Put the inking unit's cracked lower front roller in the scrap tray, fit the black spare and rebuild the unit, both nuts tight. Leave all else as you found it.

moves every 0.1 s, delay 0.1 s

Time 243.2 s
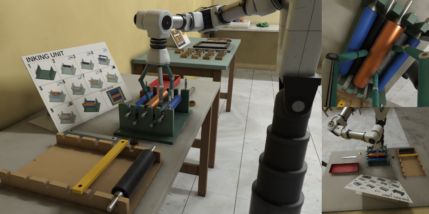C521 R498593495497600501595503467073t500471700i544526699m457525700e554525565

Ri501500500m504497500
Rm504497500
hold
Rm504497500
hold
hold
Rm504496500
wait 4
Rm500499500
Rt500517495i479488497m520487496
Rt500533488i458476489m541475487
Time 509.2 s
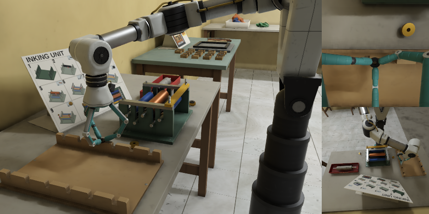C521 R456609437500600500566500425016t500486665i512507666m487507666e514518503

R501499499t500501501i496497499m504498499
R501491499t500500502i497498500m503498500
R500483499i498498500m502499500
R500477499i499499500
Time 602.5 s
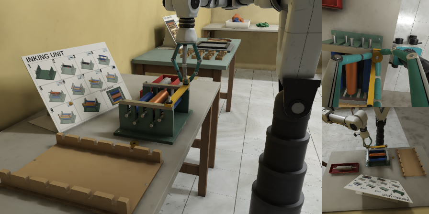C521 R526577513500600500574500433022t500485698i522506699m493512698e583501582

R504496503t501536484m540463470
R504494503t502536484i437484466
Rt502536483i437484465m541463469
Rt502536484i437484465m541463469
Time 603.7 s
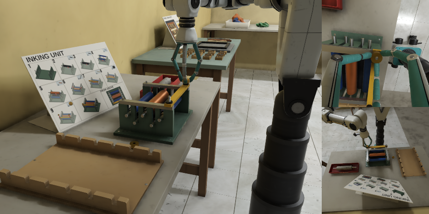C521 R526577514501600500574499433026t500482698i520509700m487512700e583500583

Rt500499499i502502500m501499498
Rt500494500i505503500m497501498
Rt500491501i505504501m492502499
Ri502503500m490502499
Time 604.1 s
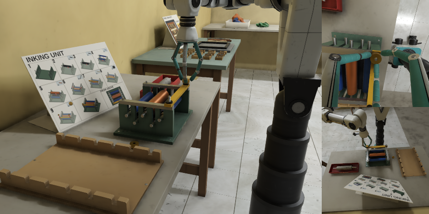C521 R527576515501600500573500432034t500478698i523512699m483513699e583500583

Rt500496501m494501500
Ri499500500
Rm501499501
hold
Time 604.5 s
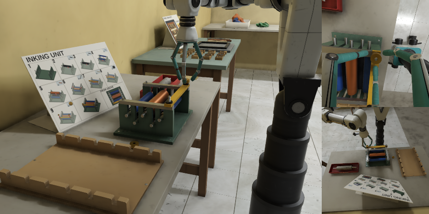C521 R526576515501600500573500432043t500472699i524514699m476514700e583500582

hold
hold
hold
R501500498
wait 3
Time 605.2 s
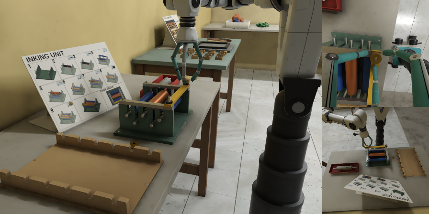C521 R527576514501600500573500432043t500472699i524514699m476514700e583500582

Rt500502500i498499500m503498500
Rt500504500i496498500m505497500
Rt500504500i496498500
Rt500504500i496498500m505497500
Rt500504500i496498500m505497500
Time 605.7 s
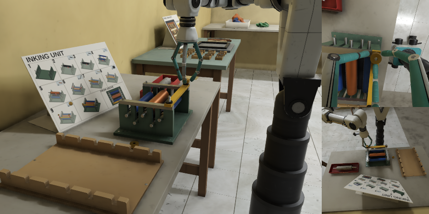C521 R527576514501600500573500432033t500477699i520512699m481511700e582500582

Rt500504500i496498500m505497500
Rt500504500i496498500m501499499
Rt500504500i500499500m500500499
Rt500504501
Rt500506498i490494497m511494497
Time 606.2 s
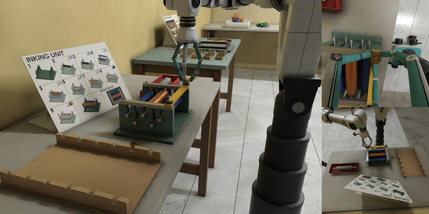C521 R527576514501600500573500432026t500482700i518510700m482510699e583500582

Rt500522491i469483486m531482486
Rt500536482i452473472m548472472
R501499498500502500500t500531486i458478477m542476477
R501499498500513500500t500526489i462481481m539478480
R501498497500525500500t500530487i458479478m543474476
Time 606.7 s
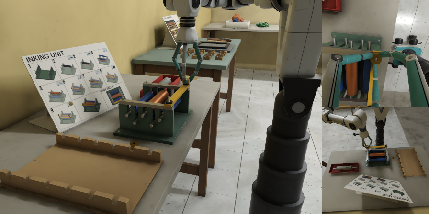C521 R527577515501600500570500429021t500485698i516507699m485510699e583500582

R501498497500533500500t500534484i452477473m547471472
R501498498500536500500t500538482i446477469m549467468
R502498498500537500500i444481469m546465469
R503498498501536500500i442485468m542461469
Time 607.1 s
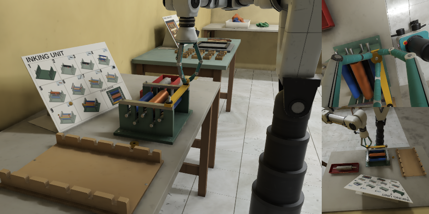C521 R526577514501600499534499406021t500486697i520500698m492515698e583501582

R503498498501525500500i440488468m539458469
Ri440494470m536454469
Rt501536483i439497470m534451469
Rt501536483i438500470m533449468
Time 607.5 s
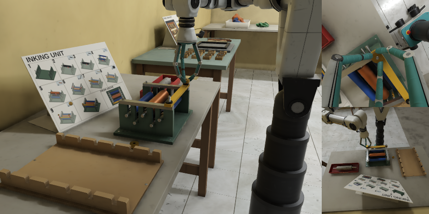C521 R525577515500600500513500401022t500486697i520495698m496517697e582502582

Rt501536482i438502470m531448468
Rt501528488i449500479m527459477
Rt500510497i484497496m510488495
Rt500499500i501500500m500501500
Rt500499500i501500500m499501500
Rt500499500i501501500m499501500
Rt500499500i501502500m498500500
Rt500495500i504507500m493501500
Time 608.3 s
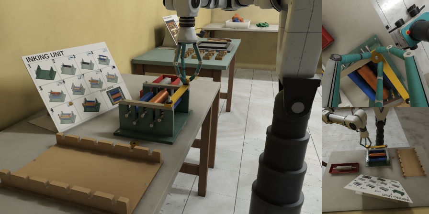C521 R526577514500600500513500401027t500482698i522495698m494519698e582502582

Rt500489501i504513501m485499501
Rt500488501i502513501m486497501
R501499499t500494501i500510501m490496501
Rt500500501i499506501m495497501
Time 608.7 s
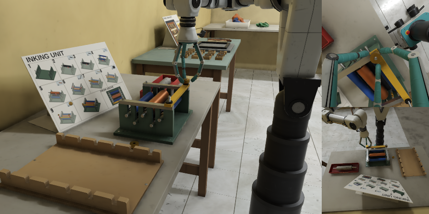C521 R527577514501600500513500401042t500470699i525509699m480517699e582502582

hold
Ri500502500
hold
hold
R501498498500477500500t500503499i496499499m503497499e504496501
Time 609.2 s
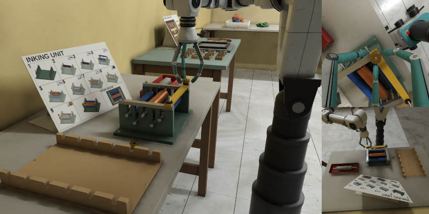C521 R527577514501600500513500401043t500472700i524513699m476515700e582502582

R501498498500454500500t500509498i489494497m511493497e504496501
R501498499500439500500t500503499i497499499m503497499e505496501
R501499499500435500500t500498501i502501501m497501501e506498502
R501498500500434500500i506503502m494504501
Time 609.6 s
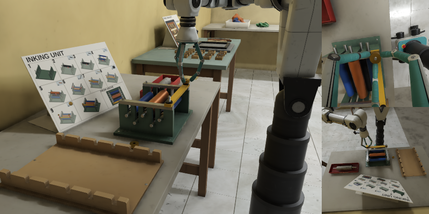C521 R527576514501600500570500429033t500476699i520512698m481511698e583500582

R501498499500434500500m496502501
R500498498500434500500m499501500
R500498498500434500500
R500499498500434500500e503497501
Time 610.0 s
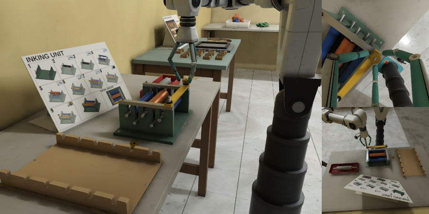C521 R527576514501600501599499514040t500474700i523513699m477513699e583500582

R500499499500434500500e504496501
R501499499500434500500e504497501
R501498498500437500500e505499502
R500492497500452500500
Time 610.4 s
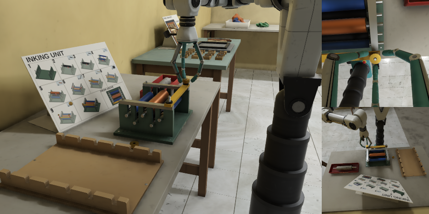C521 R527576514500600501566499575040t500474700i523513699m477513699e582499582

R498485496500468500500
R497480493500477500500
R495479490500479500500
R491483482500478500500
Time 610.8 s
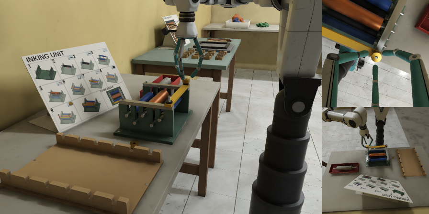C521 R526570513500600501534499594040t500474700i523513699m477513699e580498582

R485488474500478500500
R480493466500478500500
R478496463500478500500e458497482
R478498461500478500500
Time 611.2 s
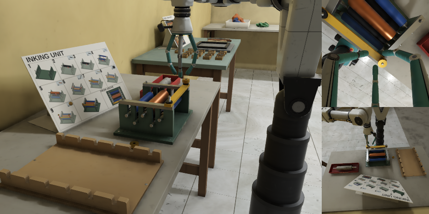C521 R519567502500600500507500600040t500474700i523513699m477513699e566497577

R477498462500477501500
R476498463500477501500
R475498464500478501500
R476498464500478500500
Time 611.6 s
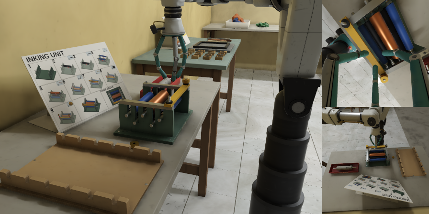C521 R510567489499600501479499598040t500474700i523513699m477513699e550496567

R476499464500478500500
R477500464500477500500
R478502464500477501500
R478504464499478501500
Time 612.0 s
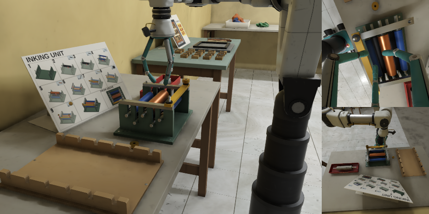C521 R501567477500600501452499588040t500474700i523513699m477513699e537497556

R477506464499478501500
R476509464500478501500e476502470
R476511464500477501500
R476510464500477500500
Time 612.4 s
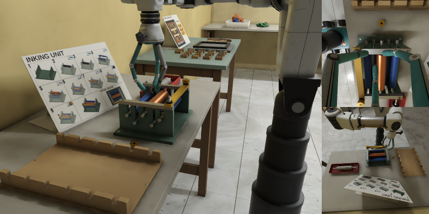C521 R492571464499600500429499571040t500474700i523513699m477513699e527498545

R475509464500477500500
R477509465500478501500
R481513468500478501500
R486523475500478501500
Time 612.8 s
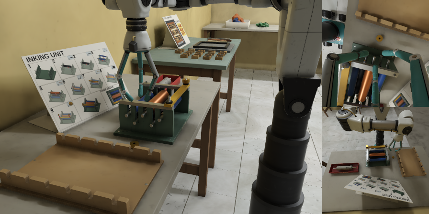C521 R483575452500600500412500548040t500474700i523513699m477513699e520500532

R490535483500479501500
R495545491499484501500
R498550496499490500500
R500550498
